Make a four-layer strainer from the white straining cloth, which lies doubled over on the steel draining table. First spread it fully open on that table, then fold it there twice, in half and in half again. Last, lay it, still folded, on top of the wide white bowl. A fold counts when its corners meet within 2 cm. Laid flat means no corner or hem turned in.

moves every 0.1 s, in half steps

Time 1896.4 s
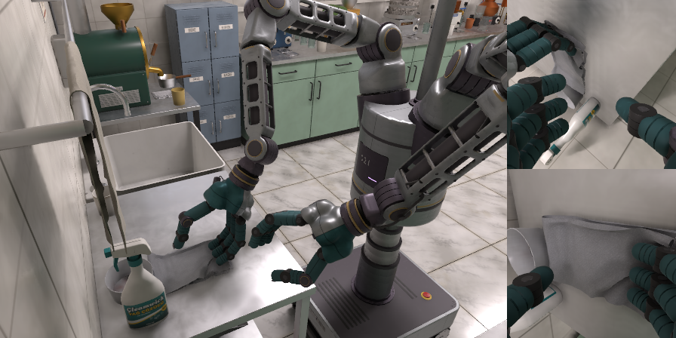C531 R461692457446581475573559534110t500430732i537568734m500568734r463568735e512537552 L513674428424563514540563433069t500550732i537453734m500453734r463452734e636523401

R526500525
R526502525m500503501
R526500525
R524500524
R515500516i500500501
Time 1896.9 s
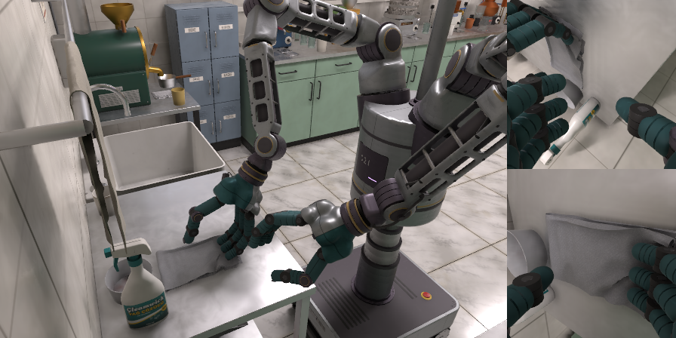C531 R467691463446581475573559534110t500430732i537568734m500567735r463568735e512535555 L513674428424563514540563433069t500550732i537453734m500453734r463452734e636523401

Rm500504500
hold
hold
R523500522
R544500541
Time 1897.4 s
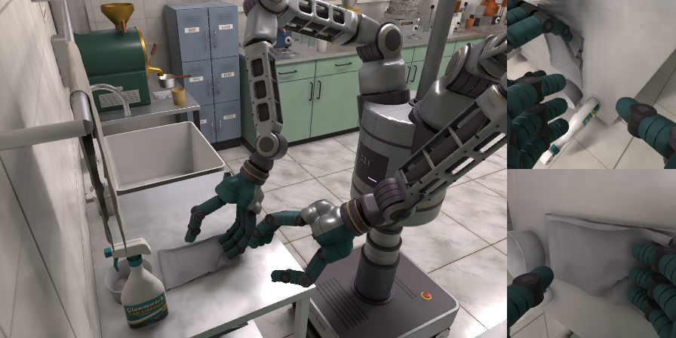C531 R469692465447581476573558535110t500430732i537567735m500567735r463568735e512534556 L513674428424563514540563433069t500550732i537453734m500453734r463452734e636523401

R553500549
R549500545
R542500540
R541502535
R536502534
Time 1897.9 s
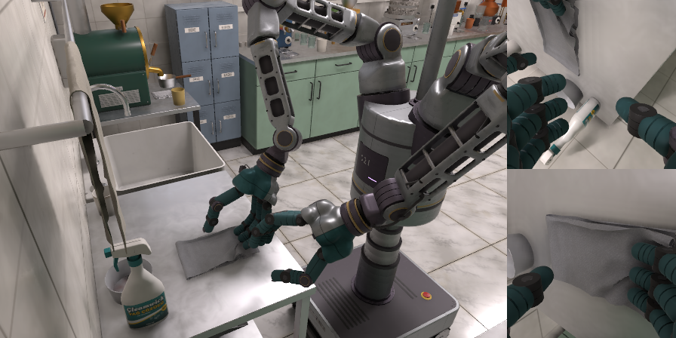C531 R481691475446581475573559535110t500430732i537568735m500568735r463568735e511532562 L513674428424563514540563433069t500550732i537453734m500453734r463452734e636523401

R533500532m500504500
R528500529
R524500524r500501500
R520500520
R515500516
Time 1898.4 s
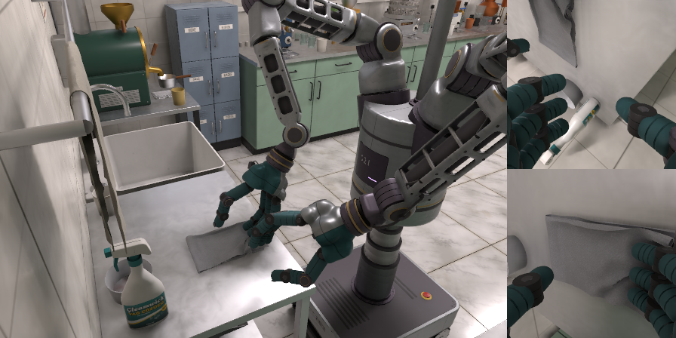C531 R488691481446581475573559535110t500430732i537568735m500568735r463568735e510531564 L513674428424563514540563433069t500550732i537453734m500453734r463452734e636523401

R511500512
R506500508i500501500
R505500504i500501499
hold
R502494504
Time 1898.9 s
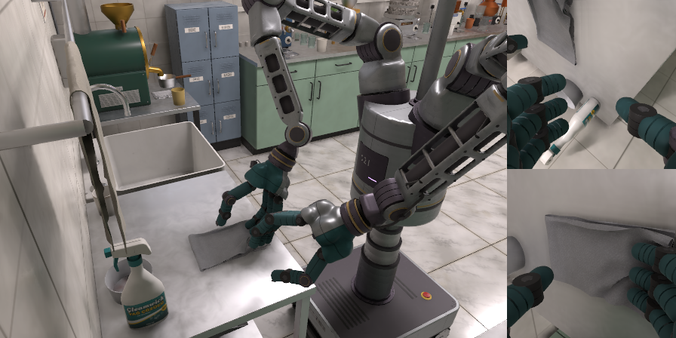C531 R490692482447581476573559535110t500430732i537568734m500568735r463568734e510531564 L513674428424563514540563433069t500550732i537453734m500453734r463452734e636523401

R500488503m500504500
R499478502e507484498
R500472500i500500501m500500499r500499500e510478498
R502470501m500498500e509476502
R499470504m500497500e508478507
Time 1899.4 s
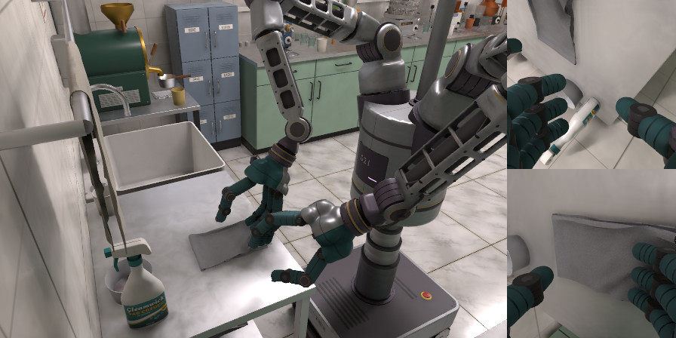C531 R489687482446581476573559535112t500430732i537569735m500570734r463569735e512526565 L513674428424563514540563433069t500550732i537453734m500453734r463452734e636523401

R490470512501500498500i500499500e507476514
R482472521501500496500e507472522
R471472530502500494500
R465472541504500493500
R454468550504500493500
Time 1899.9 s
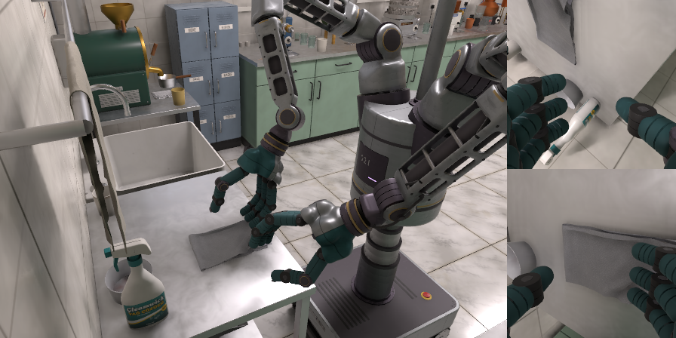C531 R484680488449583477575555536111t500430732i537568735m500568734r463568735e514517572 L513674428424563514540563433069t500550732i537453734m500453734r463452734e636523401

R446468559504500490500
R440468567505500488500
R434466573505500488500
R429466576506500487500
R433470574506502487500
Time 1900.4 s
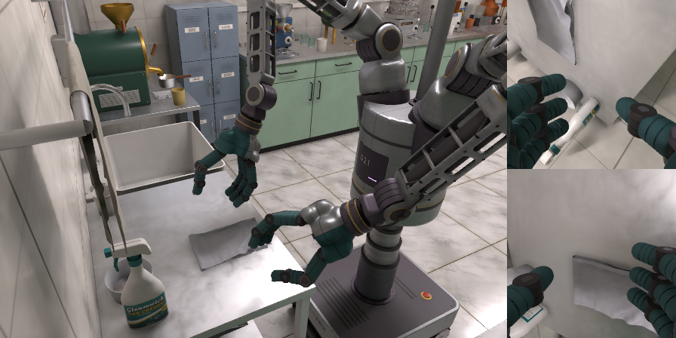C531 R468673505459589481580546539110t500430732i537568735m500568734r463568735e520504585 L513674428424563514540563433069t500550732i537453734m500453734r463452734e636523401

R455478546
hold
hold
L502496501
hold
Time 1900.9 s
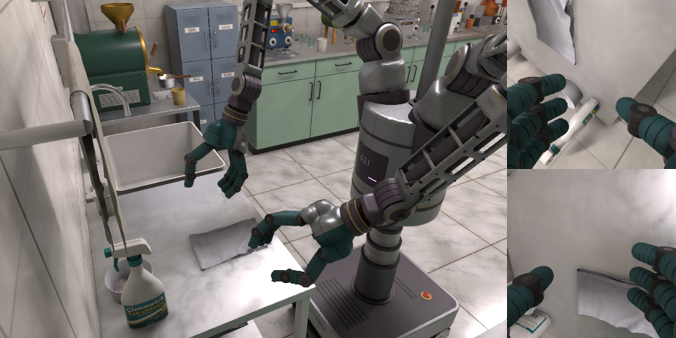C531 R463671511462591482582542539110t500430732i537568735m500568735r463568735e522501587 L513674428424563514540563433069t500550732i537453734m500453734r463452734e636523401

R502496504
L500502518
L498512548
L496520568
L495522573
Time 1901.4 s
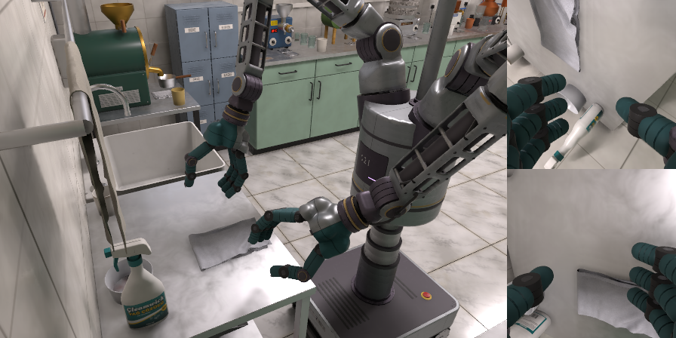C531 R463670511461591483582542539110t500430732i537568735m500568735r463568735e522501587 L512677435423563515539564434069t500550732i537453734m500453734r463452734e629524402

L495522570
L496520565
L496518563
L497518558
R502498501 L497518556
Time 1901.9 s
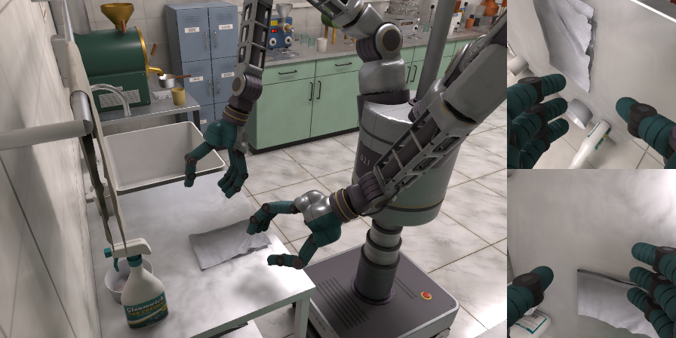C531 R463670511461591483582542539110t500430732i537568735m500568735r463568735e522501587 L511683452423563514539563433069t500550732i537453734m500453734r463452734e615528406

L495516551
L495514549
L495514546500500500500
L496514541
L496512539
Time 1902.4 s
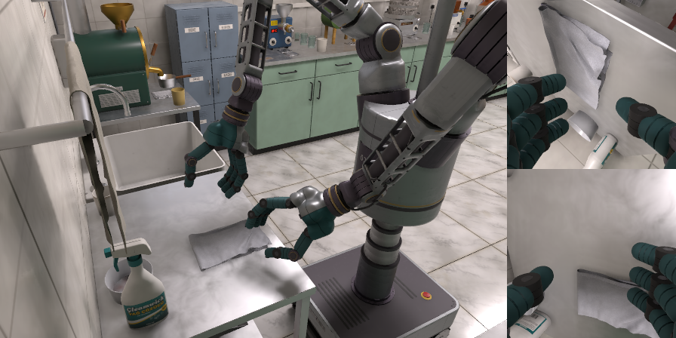C531 R463671511461591483582542539110t500430732i537568735m500568735r463568735e522501587 L510688464423563514539563433069t500550732i537453734m500453734r463452734e604533409

L497510534
L498510533
L496510529
L498510527
L499506520
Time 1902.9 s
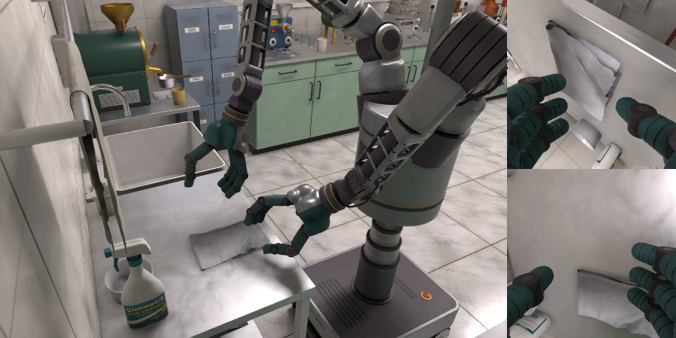C531 R463671511461591483582542539110t500430732i537568735m500568735r463568735e522501587 L508692472423563514540563433069t500550732i537453734m500453734r463452734e596538412

L499500510
hold
hold
hold
hold
R506504484502500494500t500505500i500495500m500494500r500494500
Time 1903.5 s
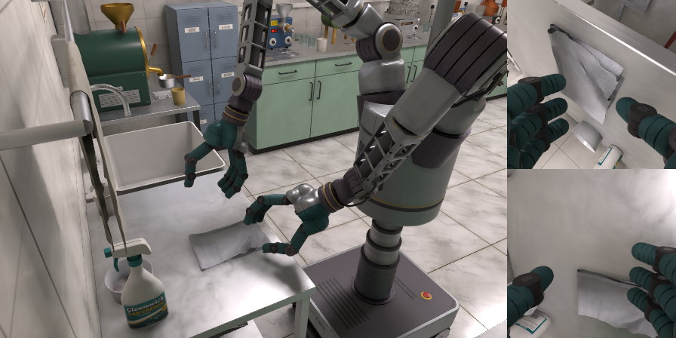C531 R463671511462591483582542539110t500430732i537568735m500568735r463568735e522501587 L508692473423563514540563433069t500550732i537453734m500453734r463452734e595538412

R509512465506500487500t500511500i500489500m500489500r500489500
R511516451509500484500t500512500i500488500m500488500r500488500
R511516451507500485500t500503500i500499500m500499500r500499500
R512516455507500485500t500501500i500499500m500499500r500499500
R511514457507500485500t500501500i500499500m500499500r500499500
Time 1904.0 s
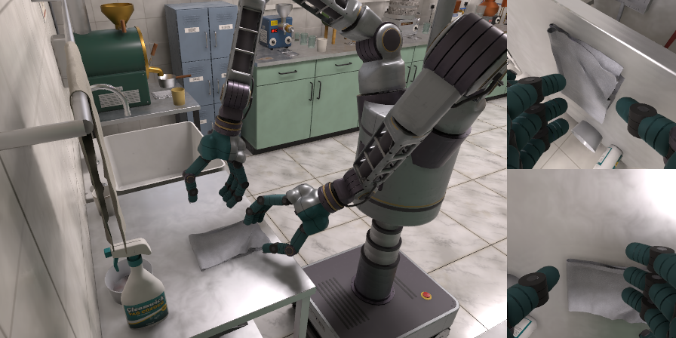C531 R466676499475596490587527541093t500438732i537559735m500559735r463559735e518508579 L508692473424563514540563433069t500550732i537453734m500453734r463452734e595538412

R511514454507500485500t500504500i500496500m500496500r500496500
R511514454506500484500t500502500i500498500m500498500r500498500
R509516453506500484500t500502500
R508514454505500485500t500505500i500497500m500498500r500497500
R511514451505500485500t500502500i500499500m500499500r500499500
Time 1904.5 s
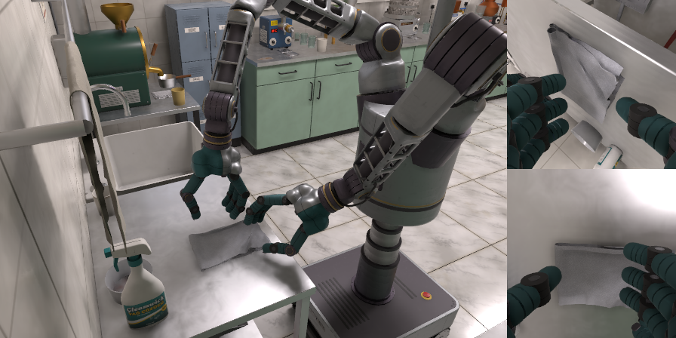C531 R469680486491600497590510542086t500442732i537556735m500556735r463556735e511523572 L508692473424563514540563433069t500550732i537453734m500453734r463452734e595538412

R509514453506500484500t500504500i500497500m500497500r500497500
R511514454507500485500t500504500i500495500m500495500r500496500
R509514453507500485500t500505500m500495500r500495500
R509514453507500485500t500505500i500495500m500495500r500495500 L502498504
R508516454506502484500t500502500i500499500m500499500r500499500 L502498507
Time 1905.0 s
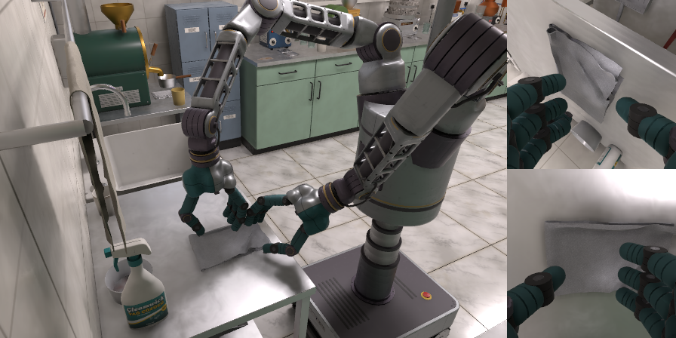C531 R471684474508600505590491543075t500448732i537550735m500551735r463549735e508541559 L508692473424563514540563434069t500550732i537453734m500453734r463456733e595538412

R509516453506502484500t500505499i500497499m500498499r500498499 L501498511r500496501
R509516453507500485500t500502500i500499500m500499500r500499500 L501498511
R507514453509500487500t500504499i500498500m500498500r500497500 L504498511
R508514454509500487500t500499500m500498500r500499500 L504498511
R506510466506500490500t500499500 L502498510e498512499
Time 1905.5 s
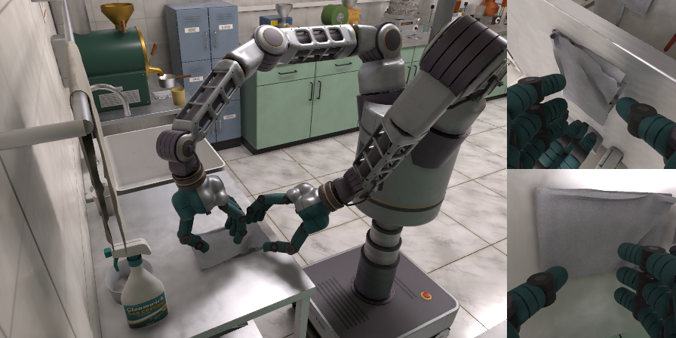C531 R474688461525596512587472541070t500451732i537548735m500549734r463547734e512564539 L509693475423563514540563433069t500550732i537453734m500453734r463452734e594539413

R504508480504500495500m500499500 L501498508
R502504486501502498500
R499502483501500498500 L502496507
R499504483503500497500
R506504490504500495500 L502500504
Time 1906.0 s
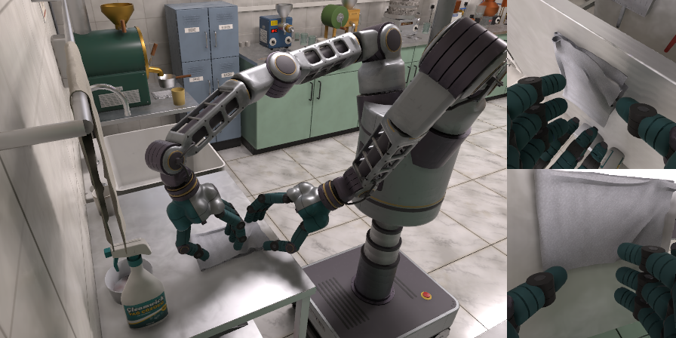C531 R474690456531594514585466540070t500450732i537548735m500548734r463548734e521581525 L509693476423563514540563434069t500550732i537453734m500453734r463452734e594540413

R508502499
R509500505
hold
L500496506
R505494507500500503500
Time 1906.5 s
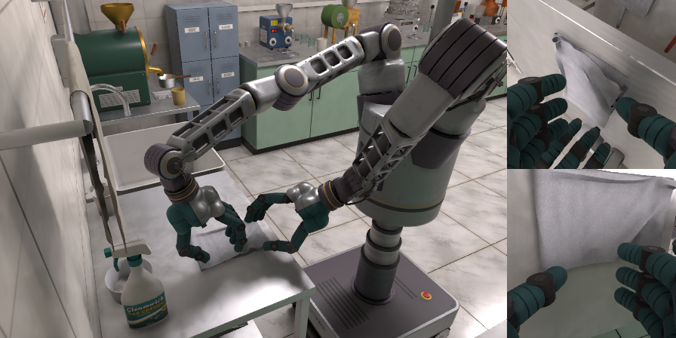C531 R475691455531594515585466540070t500450732i537548735m500548734r463548734e527589519 L509693476423563514540563434069t500550732i537453734m500453734r463452734e593540413

R500494503498500506500
R500490503495500509500
R502488504492500509500
R503488500489502509500
R500488497489502509500
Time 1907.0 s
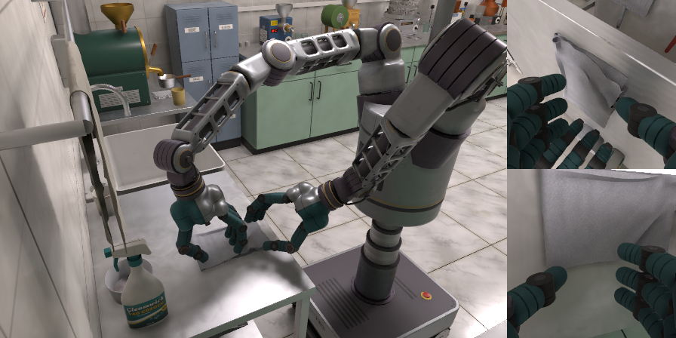C531 R474690454523597511588474541070t500450732i537548735m500548734r463548734e518573530 L509693477423563514540563433069t500550732i537453734m500453734r463452734e593541413

R497488497492502509500 L502496501
R495488496491500511500
R495488490484500518500
R492484488481502525500
R492482488479502530500
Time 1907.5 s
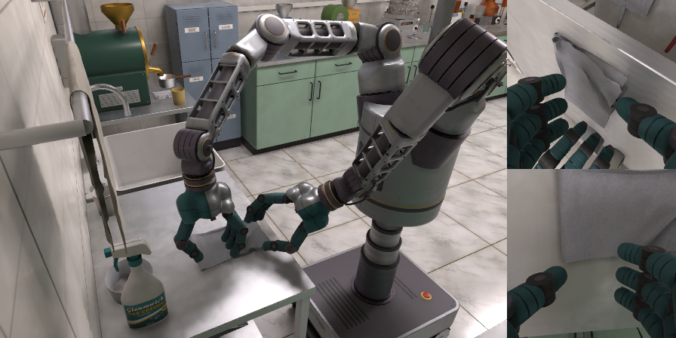C531 R471688451506600501591495541070t500450732i537548735m500548734r463548734e513556540 L509693476423563514539563433069t500550732i537453734m500453734r463452734e594540413

R493484483478502529500
R493486483481500525500e504440520 L502498501
R492488485482500524500e510448506
R491490486483500522500e514454499
R492494491484500521500
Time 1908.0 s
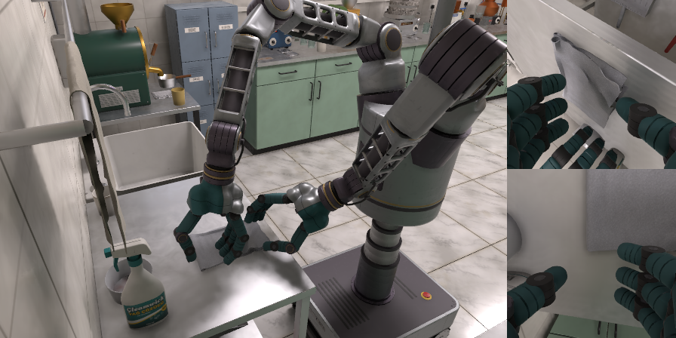C531 R468687446482597484589523539070t500450732i537548735m500548734r463548734e515538545 L509693476423563514539563434069t500550732i537453734m500453734r463452734e594541413

R492492491487500518500
R492494491488500516500
R492494491490500515500
R494496492492500512500
R491494495495502512500
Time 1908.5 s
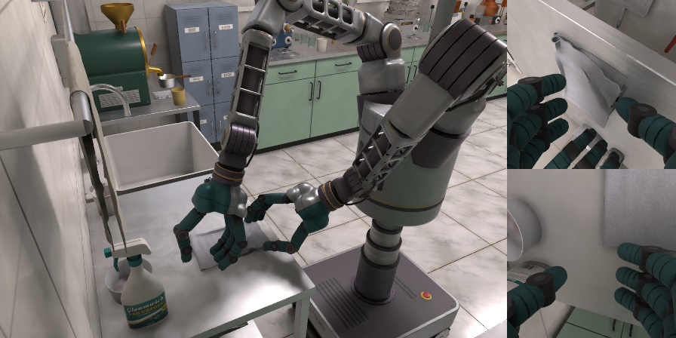C531 R465686442469592475585538536070t500450732i537548735m500548734r463548734e521529541 L509693476423563514540563434069t500550732i537453734m500453734r463452734e593541413

R491494495495502509500
R493496496498500506500
R490498499
R493502496
R491506498
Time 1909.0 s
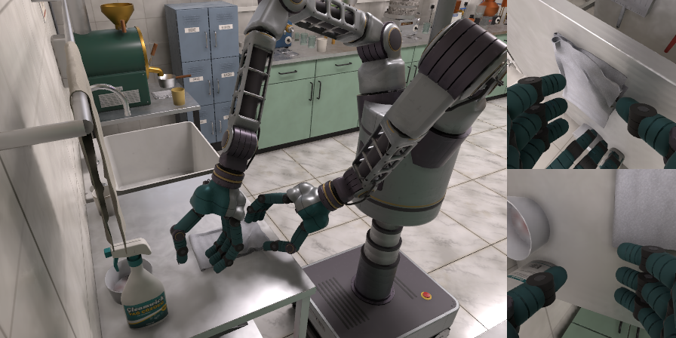C531 R462687441466590474584542535070t500450732i537548735m500548734r463548734e523529537 L509693476424563514540563433069t500550732i537453734m500453734r463452734e593541413

R493512499499500502500
R494518500
R496522502
R496518502
R499508502
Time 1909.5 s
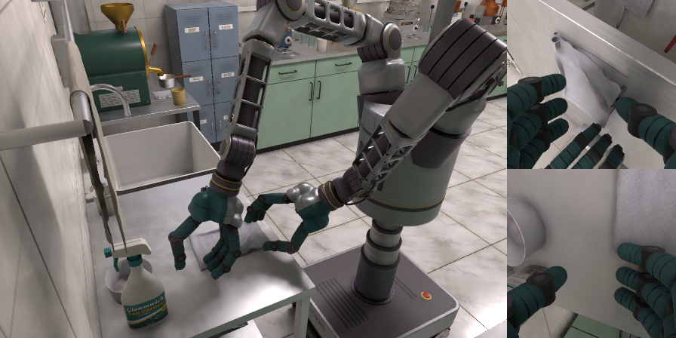C531 R461692440466590474584542535070t500450732i537548735m500548734r463548734e522534535 L509693476424563514540563433069t500550732i537453734m500453734r463452734e593540413

hold
hold
hold
hold
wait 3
R502502501 L500496503
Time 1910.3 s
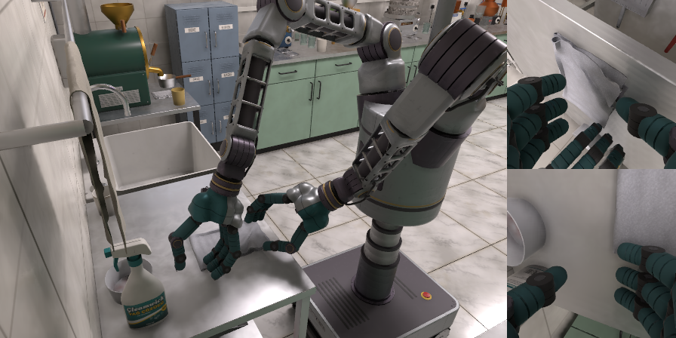C531 R461692440465590474584542535070t500450732i537548735m500548734r463548734e522534535 L509693476423563514540563433069t500550732i537453734m500453734r463452734e593541413

R502508501
R502512501 L499496504
R499508502 L499498507
R500504503 L499498510
R500502503 L501498511
